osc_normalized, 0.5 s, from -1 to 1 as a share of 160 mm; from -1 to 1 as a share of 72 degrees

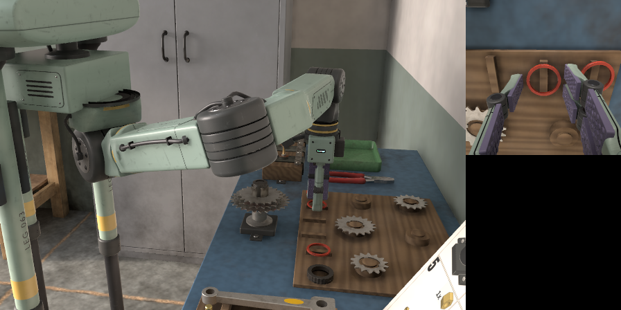R 602 205 28, 0 0 -100, -15 99 0, 49. Base. Camera 733 -738 459, -31 89 -34, 95 32 0

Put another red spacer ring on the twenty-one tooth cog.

[0.005, 0.001, -0.011, 0.000, 0.000, 0.000, 0.41, 0.000, 0.000, 0.000]
